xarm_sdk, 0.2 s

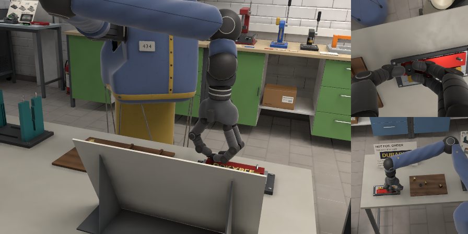R 789 27 920, 0 1 -100, 74 67 1, 13, tips 0 -21 158, 15 15 160, -15 15 159. Base. Camera 1599 -323 1358, -90 26 -35, 26 97 4
arm.set_servo_cartesian([788.6, 26.9, 919.6, 179.6, -0.2, 132.1])
arm.set_gripper_position(75)
arm.move_thumb(0.0, -21.0, 157.8)
arm.move_index(15.2, 15.0, 159.6)
arm.move_middle(-15.2, 14.8, 159.2)
base.move(0.0, 0.0, 0.0)

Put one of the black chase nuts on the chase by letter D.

arm.set_servo_cartesian([789.0, 24.6, 918.2, 179.6, -0.3, 109.6])
arm.set_gripper_position(0)
arm.move_thumb(0.0, -15.1, 154.8)
arm.move_index(15.2, 7.8, 155.9)
arm.move_middle(-15.2, 8.2, 156.4)
base.move(0.0, -0.1, 0.0)
